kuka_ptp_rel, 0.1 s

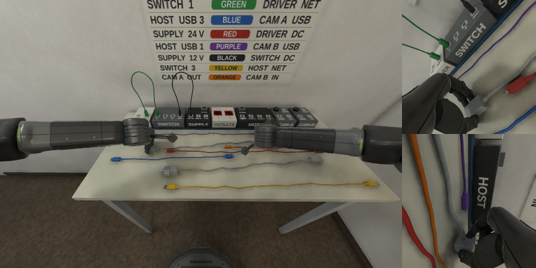R joints 106 43 -118 102 30 -84 48, 595 -342 23, 10 -79 -61, 99 13 0, 8, tips 15 29 124, 16 60 125, 6 44 66, -10 41 58, -21 41 53. L joints 111 45 -113 114 51 -79 79, 533 227 17, -3 26 -97, -99 -12 0, 19, tips 15 -30 124, 24 -65 125, 6 -64 125, -9 -40 59, -21 -39 53. Torso joints 182. Base. Head 0 35. Camera 164 0 467, 71 0 -70, 0 -100 0

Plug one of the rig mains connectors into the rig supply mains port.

R: PTP_REL {A1 0.27, A2 -0.01, A3 0.22, A4 0.18, A5 0.28, A6 -0.26, A7 -0.26}
R: GRIP(0.0)
R: SET_middle({middle_x 0.0, middle_y 0.1, middle_z -1.0})
R: SET_ring({ring_x 0.0, ring_y 0.7, ring_z -1.4})
L: PTP_REL {A1 0.29, A2 0.09, A3 0.23, A4 0.10, A5 0.36, A6 -0.22, A7 -0.26}
L: GRIP(4.5)
